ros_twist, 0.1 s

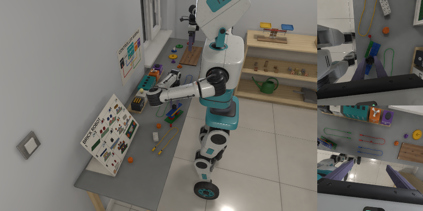R 270 -410 1095, 0 0 -100, 0 -100 0, 128. L 302 26 846, 0 1 -100, 99 11 0, 31. Base. Camera 66 1166 1897, 22 -71 -67, -96 -27 -3

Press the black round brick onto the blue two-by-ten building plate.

right_twist: {linear: {x: 0.000, y: 0.000, z: 0.000}, angular: {x: 0.00, y: 0.00, z: 0.00}}
right_gripper: {position: 0.128}
left_twist: {linear: {x: 0.003, y: -0.018, z: -0.054}, angular: {x: 0.00, y: 0.00, z: 0.00}}
left_gripper: {position: 0.000}
cmd_vel: {linear: {x: 0.000, y: 0.000}, angular: {z: 0.00}}
